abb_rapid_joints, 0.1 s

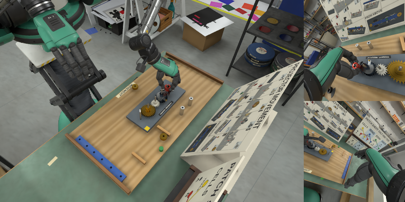R joints 99 44 -58 124 -107 108 -110, 417 -107 324, 0 0 -100, 100 0 0, 96, tips 15 -12 123, 21 106 124, 4 106 125, -13 107 122, -28 104 102. L joints 106 44 -114 112 53 -83 112, 516 183 71, 4 1 -100, -80 -60 -3, 17, tips 16 -30 124, 24 -62 126, 6 -62 125, -10 -43 55, -22 -42 50. Torso joints 276. Base. Camera 875 -282 724, -43 44 -79, 71 70 1
T_ROB_R: MoveAbsJ [98.5,44.3,-58.4,123.6,-106.6,108.0,-110.1], vmax, fine, tool0;
T_ROB_R: g_MoveTo 96.0;
T_ROB_R: Set_thumb [14.9,-12.0,123.1];
T_ROB_R: Set_index [21.1,105.6,124.2];
T_ROB_R: Set_middle [4.0,106.2,125.3];
T_ROB_R: Set_ring [-12.5,106.7,121.6];
T_ROB_R: Set_little [-28.2,104.3,102.2];
T_ROB_L: MoveAbsJ [105.7,43.9,-114.2,111.8,52.6,-83.0,112.2], vmax, fine, tool0;
T_ROB_L: g_MoveTo 16.5;
T_ROB_L: Set_thumb [15.7,-30.1,124.3];
T_ROB_L: Set_index [24.2,-61.5,125.9];
T_ROB_L: Set_middle [6.5,-61.7,125.1];
T_ROB_L: Set_ring [-9.8,-43.1,55.5];
T_ROB_L: Set_little [-22.0,-41.7,50.5];
Set_torso [276.2];
Set_base [0.0,0.0,0.0];

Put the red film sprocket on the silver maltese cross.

T_ROB_R: MoveAbsJ [98.6,44.2,-58.4,123.5,-106.7,108.1,-110.1], vmax, fine, tool0;
T_ROB_L: MoveAbsJ [105.7,44.1,-114.1,112.0,52.7,-82.8,112.2], vmax, fine, tool0;
T_ROB_L: g_MoveTo 2.9;
T_ROB_L: Set_thumb [15.7,-31.1,123.8];
T_ROB_L: Set_index [24.2,-61.0,125.4];
T_ROB_L: Set_middle [6.5,-61.8,124.7];
T_ROB_L: Set_ring [-9.9,-43.3,55.4];
T_ROB_L: Set_little [-21.4,-41.3,51.4];
